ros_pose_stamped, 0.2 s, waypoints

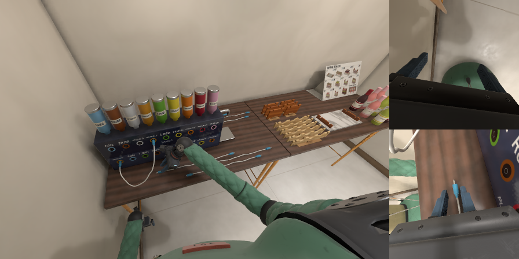R 598 31 851, 0 64 -77, 100 0 0, 28. L 440 242 429, 0 0 -100, 0 -100 0, 110. Base. Camera 135 -23 1617, 66 -19 -72, -28 -96 0
right_pose: {position: {x: 0.5980, y: 0.0313, z: 0.8513}, orientation: {x: -0.664, y: -0.665, z: -0.241, w: 0.243}}
right_gripper: {position: 0.0276}
left_pose: {position: {x: 0.4396, y: 0.2423, z: 0.4289}, orientation: {x: -1.000, y: 0.000, z: 0.001, w: 0.001}}
left_gripper: {position: 0.1100}
base: {forward: 0.0000, left: 0.0000, turn_left: 0.000}

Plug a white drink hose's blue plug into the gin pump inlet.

right_pose: {position: {x: 0.5984, y: 0.0365, z: 0.8479}, orientation: {x: -0.667, y: -0.662, z: -0.242, w: 0.242}}
left_pose: {position: {x: 0.4396, y: 0.2425, z: 0.4287}, orientation: {x: -1.000, y: 0.000, z: 0.001, w: 0.000}}
